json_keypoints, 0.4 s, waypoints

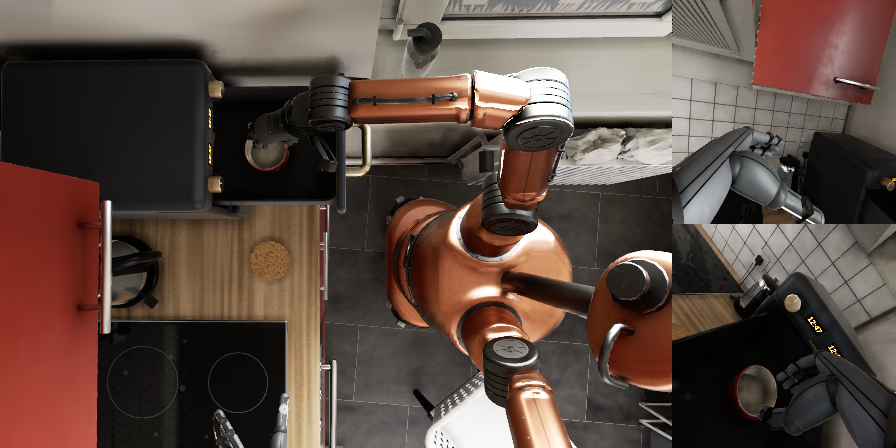R 500 -284 298, 3 1 -100, 100 7 3, 36, tips 13 15 104, 18 63 105, 3 64 105, -11 64 102. L 511 155 466, 27 -86 -43, -96 -18 -23, 81, tips 13 10 103, 18 -89 104, 3 -89 105, -11 -90 102. Camera 367 -107 1191, 2 -3 -100, -100 0 -2
{"right": {"points": [497.2, -284.8, 417.9, 472.3, -286.1, 297.2, 528.2, -282.1, 298.7], "thumb": [12.8, 14.8, 104.1], "index": [17.6, 63.1, 104.9], "middle": [3.2, 63.7, 105.1], "ring": [-10.8, 64.3, 102.0]}, "left": {"points": [479.1, 258.4, 517.8, 463.3, 145.7, 454.6, 559.4, 164.1, 478.1], "thumb": [12.6, 10.3, 103.3], "index": [17.8, -89.0, 104.3], "middle": [3.3, -89.5, 105.3], "ring": [-10.6, -90.1, 102.1]}}

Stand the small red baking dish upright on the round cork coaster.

{"right": {"points": [497.1, -284.7, 418.1, 450.0, -287.5, 296.8, 550.3, -280.4, 299.4], "thumb": [11.7, -25.2, 94.4], "index": [17.6, 106.9, 91.9], "middle": [3.2, 100.9, 97.1], "ring": [-10.8, 91.8, 98.0]}, "left": {"points": [479.3, 258.2, 517.3, 463.5, 145.5, 454.2, 559.6, 163.8, 477.6]}}
